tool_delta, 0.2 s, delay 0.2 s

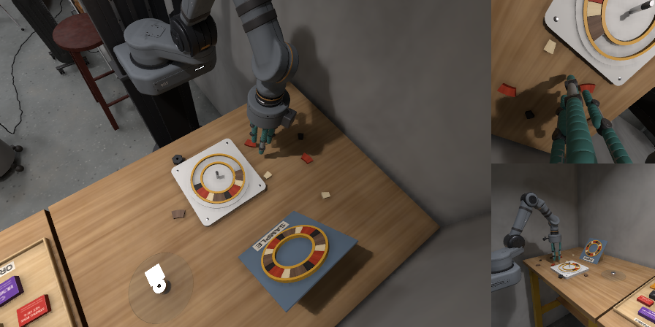R 62 632 399, -1 100 0, -89 -1 -45, 36. Base. Camera 681, 2 89 46, 100 -2 0

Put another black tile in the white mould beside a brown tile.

R446416499501500515500 B500500500
